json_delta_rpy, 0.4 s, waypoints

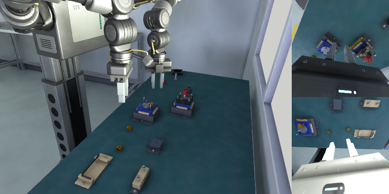R 493 -245 194, 0 0 -100, 39 -92 0, 38. L 477 38 117, 1 0 -100, 81 58 0, 26. Base. Camera 864 -739 515, -44 77 -47, 86 50 1

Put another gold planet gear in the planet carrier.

{"right": {"position": {"x": -19.4, "y": 51.0, "z": -98.1}, "rotation": {"roll": 0.2, "pitch": -0.1, "yaw": 26.6}}, "left": {"position": {"x": -24.5, "y": 130.8, "z": 7.9}, "rotation": {"roll": 0.1, "pitch": 0.3, "yaw": -3.3}}}
